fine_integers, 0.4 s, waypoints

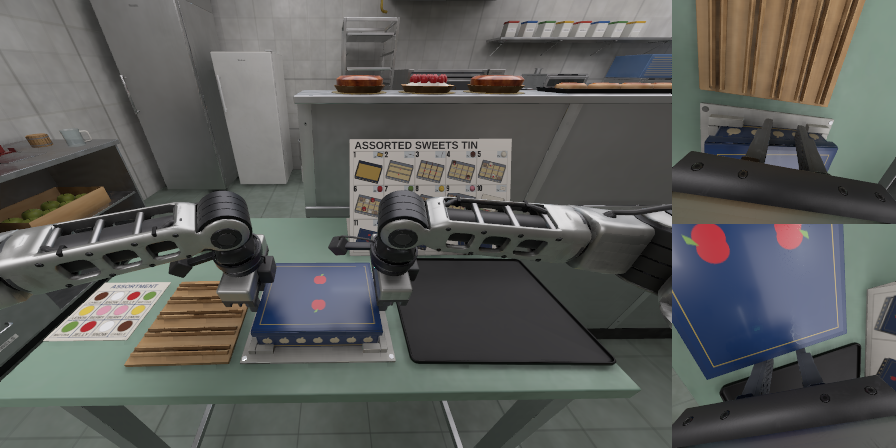R 433 -126 904, 24 -2 -97, 97 -9 24, 32. L 454 108 906, 24 0 -97, 97 -9 24, 32. Base. Camera 129 -9 1269, 84 -9 -54, -10 -99 0
43332,-12632,90435,21806,19924,2402,3167,45394,10837,90569,21915,19980,2727,3210,0,0,0

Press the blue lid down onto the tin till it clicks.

43354,-12100,90705,21751,19843,2540,3153,45266,10387,90926,21803,19955,2643,3205,-35,-4,-9
